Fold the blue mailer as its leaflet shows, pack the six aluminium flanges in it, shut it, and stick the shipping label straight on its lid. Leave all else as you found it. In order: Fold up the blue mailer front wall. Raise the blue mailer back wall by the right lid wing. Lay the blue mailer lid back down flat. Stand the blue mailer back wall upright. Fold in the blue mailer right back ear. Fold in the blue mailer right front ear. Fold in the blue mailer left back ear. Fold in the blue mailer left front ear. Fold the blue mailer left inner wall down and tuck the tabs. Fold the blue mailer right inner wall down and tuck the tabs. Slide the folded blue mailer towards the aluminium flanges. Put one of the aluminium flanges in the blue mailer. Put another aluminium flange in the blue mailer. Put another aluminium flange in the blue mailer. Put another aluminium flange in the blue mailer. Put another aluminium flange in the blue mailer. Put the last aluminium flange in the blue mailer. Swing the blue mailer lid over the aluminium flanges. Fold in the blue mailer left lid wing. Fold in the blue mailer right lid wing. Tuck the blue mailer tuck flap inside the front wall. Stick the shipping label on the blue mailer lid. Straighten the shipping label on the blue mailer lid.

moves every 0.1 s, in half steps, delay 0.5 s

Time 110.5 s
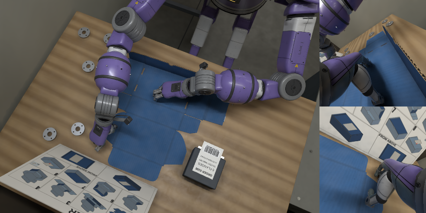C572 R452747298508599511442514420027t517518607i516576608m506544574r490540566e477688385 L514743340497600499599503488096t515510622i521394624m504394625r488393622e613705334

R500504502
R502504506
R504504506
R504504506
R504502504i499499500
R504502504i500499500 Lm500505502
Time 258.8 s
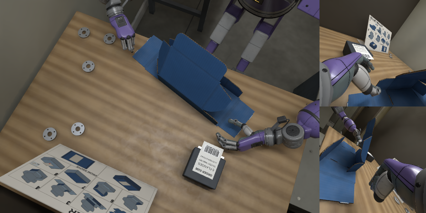C572 R475725383508590457544458420000t521544580i518548624m506544574r490540566e491687486 L564730302434545560567499574057t515489624i521417626m504417625r488417622e673698333

R488500484 L488500484 B490500500
R490500488 L492500488 B493500500
R496502492 L494502492 B495500500
R498500496
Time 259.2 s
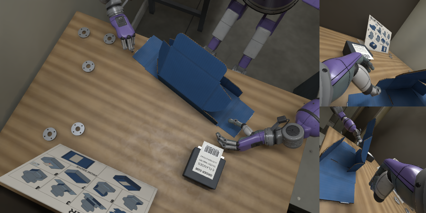C572 R475725383508590457544458421000t521544580i518548624m506544574r490540566e494692485 L564730302434545560567499574057t515489624i521417626m504417625r488417622e670700336

hold
hold
hold
hold
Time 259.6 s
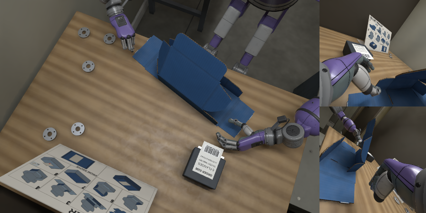C572 R475725383508590457544458420000t521544580i518548624m506544574r490540566e496695484 L564730302434545560567499575057t515489624i521417626m504417625r488417622e669700338

hold
Rt500501502i499503501m500499501
Rt500500515i498518504m500500511r500499505
Rt497483537i500532504m499509531r499502526
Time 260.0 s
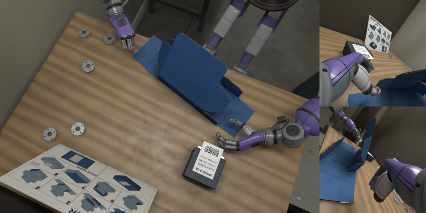C572 R475725383508590457544458420000t521544580i518548624m506544574r490540566e496695484 L564730302434545560567499575057t515489624i521417626m504417625r488417622e669700338

Rt495455541i503549500m498537546r498529551
Rt495448527i503537498m498560538r498557549
Ri504523497m499553519r499558528
Rt499481498i502513496r499541505
Rt500492498m500510499r500516498
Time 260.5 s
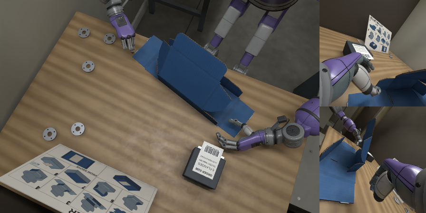C572 R475724383508590457544458420000t521545589i516558627m506543581r490539569e496695484 L564730302434545560567499575057t515489624i521417626m504417625r488417622e669700338

Rt500496499r500508499
hold
hold
Rr500501500
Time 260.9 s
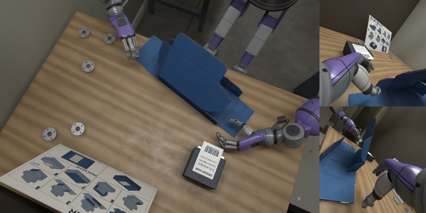C572 R475724383508590457544458420092t515493624i520599626m504601626r488594623e496695484 L564730302434545560567499575057t515489624i521417626m504417625r488417622e669700338

R502488502 L498500502
R504468508502498502500 L496500504
R506442514504496506500 L492502508
R508420518504494508500 L488502510502500498500
R508408520506494510500 L486502514
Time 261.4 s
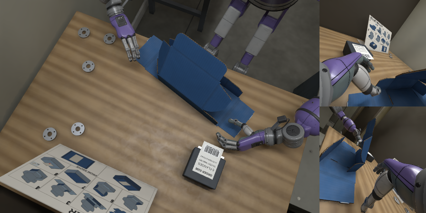C572 R475724383508590457544458420096t515488623i521606624m504606625r488606622e496695484 L564730302434545560567499575057t515489624i521417626m504417625r488417622e669700338

R508406516506494510500 L488502514
R512410512504494508500 L488502512502500498500
R516410506500492508500 L486502512
R528416498498492506500e490476490 L484500512
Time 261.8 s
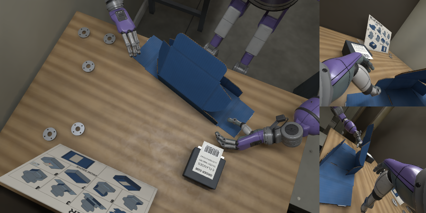C572 R476716385506591459546461421096t515488623i521606624m504606625r488607622e495691485 L563730303434545560567499575057t515489624i521417626m504417625r488417622e669701338

R546416492496494506500 L484502512502500500500
R564420488494494506500 L486502512
R578426483492492506500 L488502512502498498500
R584438477494492504500 L488504514
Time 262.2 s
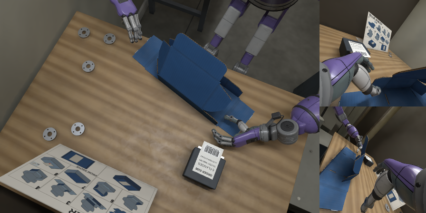C572 R478694388501592461553467422096t515488623i521606624m504606625r488607622e492681486 L560730306435545561567496575057t515489624i521417626m504417625r488417622e668701338

R584452475494494504500 L486504512502500498500
R584464471492492504500 L484504512
R580472469492492504500 L486502512
R580478461490492504500 L486502512
